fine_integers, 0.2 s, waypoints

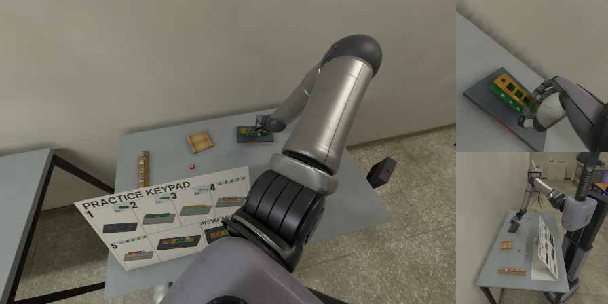R 312 -511 36, 10 7 -99, 65 -76 1, 13, tips 14 20 91, 14 55 92, 5 37 58, -8 35 52. Base. Head -50 60. Camera 94 -54 676, 33 -38 -86, -76 -65 0
31165,-51141,3589,-29076,-10768,-1842,1338,1378,1996,9052,1441,5513,9179,521,3675,5849,-830,3476,5165,0,0,0,-8648,10386

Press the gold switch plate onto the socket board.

31175,-51073,3316,-28916,-10822,-2103,1171,1369,2073,8999,1425,5317,9104,516,3670,5910,-828,3478,5156,12,-1,3,-8648,10377
